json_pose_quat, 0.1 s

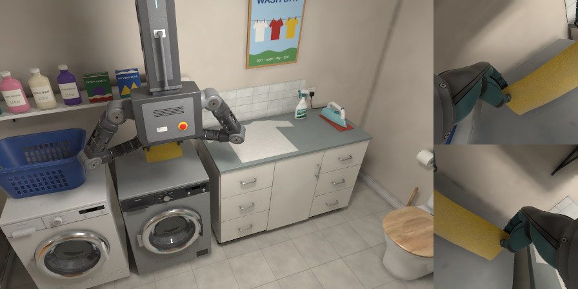R 377 -92 995, 21 0 -98, 98 3 21, 4, tips 16 39 123, 20 57 125, 4 58 125, -13 52 122. L 368 124 992, 20 0 -98, -98 -3 -20, 4, tips 16 -41 122, 21 -60 125, 4 -59 124, -13 -57 122. Base. Camera -1378 140 2166, 79 -23 -56, -29 -96 -1
{"right": {"position": [0.377, -0.092, 0.995], "rotation": [0.076, 0.692, 0.715, 0.071], "gripper": 0.004, "thumb": [0.016, 0.039, 0.123], "index": [0.020, 0.057, 0.125], "middle": [0.004, 0.058, 0.125], "ring": [-0.013, 0.052, 0.122]}, "left": {"position": [0.368, 0.124, 0.992], "rotation": [0.072, -0.716, 0.691, -0.071], "gripper": 0.004, "thumb": [0.016, -0.041, 0.122], "index": [0.021, -0.060, 0.125], "middle": [0.004, -0.059, 0.124], "ring": [-0.013, -0.057, 0.122]}, "base": [0.000, 0.000, 0.000]}

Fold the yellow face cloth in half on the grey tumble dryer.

{"right": {"position": [0.408, -0.092, 1.001], "rotation": [0.091, 0.690, 0.713, 0.089], "gripper": 0.000, "thumb": [0.017, 0.048, 0.120], "index": [0.020, 0.049, 0.122], "middle": [0.004, 0.055, 0.124]}, "left": {"position": [0.399, 0.125, 0.999], "rotation": [0.089, -0.714, 0.689, -0.086], "gripper": 0.000, "thumb": [0.016, -0.048, 0.119], "index": [0.021, -0.053, 0.123], "middle": [0.004, -0.056, 0.123], "ring": [-0.013, -0.055, 0.121]}}
